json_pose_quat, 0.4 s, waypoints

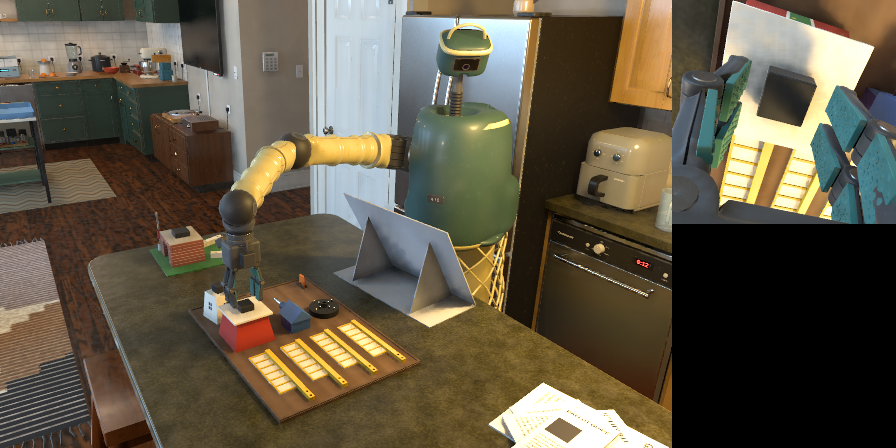R 1025 -203 129, 0 0 -100, -89 46 0, 56. Base. Camera 2004 603 797, -82 -45 -36, -49 87 0
{"arm": {"position": [1.025, -0.203, 0.129], "rotation": [0.001, 0.518, -0.855, -0.002], "gripper": 0.056}, "base": [0.000, 0.000, 0.000]}

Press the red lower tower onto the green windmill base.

{"arm": {"position": [1.023, -0.202, 0.107], "rotation": [0.001, 0.518, -0.855, -0.001]}}
